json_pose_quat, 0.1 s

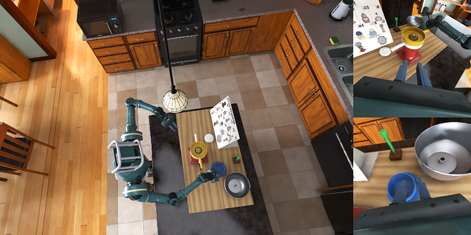R 734 -156 1047, 73 13 -67, 17 -99 0, 27. L 419 248 1247, 54 -63 -56, -76 -65 0, 24. Base. Camera 446 -385 2900, 0 41 -91, 99 -15 -7
{"right": {"position": [0.734, -0.156, 1.047], "rotation": [0.037, -0.910, -0.078, -0.405], "gripper": 0.027}, "left": {"position": [0.419, 0.248, 1.247], "rotation": [0.195, 0.801, -0.372, 0.426], "gripper": 0.024}, "base": [0.000, 0.000, 0.000]}

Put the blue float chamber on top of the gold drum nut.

{"right": {"position": [0.742, -0.155, 1.025], "rotation": [0.035, -0.910, -0.074, -0.405]}}
